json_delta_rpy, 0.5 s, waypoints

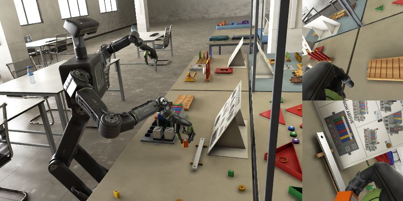R 547 -281 93, 3 -37 -93, 100 9 0, 18, tips 15 29 124, 23 62 126, 6 63 125, -10 43 55, -22 42 51. L 378 449 337, 0 -1 -100, -94 -34 0, 35, tips 15 -12 124, 15 -81 126, 6 -43 74, -10 -41 66, -22 -39 59. Base. Camera 483 -1397 756, -7 93 -36, 99 4 -10

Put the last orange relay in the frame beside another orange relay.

{"right": {"position": {"x": 0.8, "y": 0.3, "z": -0.3}, "grip": 0.04, "thumb": {"thumb_x": 2.9, "thumb_y": 23.4, "thumb_z": -8.5}, "index": {"index_x": -1.9, "index_y": -14.1, "index_z": -5.0}, "middle": {"middle_x": -1.0, "middle_y": -10.7, "middle_z": -5.0}, "ring": {"ring_x": -0.1, "ring_y": 0.3, "ring_z": -0.3}, "little": {"little_x": 0.4, "little_y": 0.0, "little_z": 0.0}}, "left": {"position": {"x": 1.0, "y": 0.2, "z": -0.5}, "rotation": {"roll": 0.0, "pitch": 0.1, "yaw": 0.0}, "thumb": {"thumb_x": 0.0, "thumb_y": -0.1, "thumb_z": 0.0}, "middle": {"middle_x": 0.0, "middle_y": 0.0, "middle_z": 0.1}, "ring": {"ring_x": 0.0, "ring_y": 0.0, "ring_z": 0.2}, "little": {"little_x": 0.5, "little_y": 0.2, "little_z": -0.3}}, "base": {"forward": -0.4, "left": -113.9, "turn_left": 16.5}}
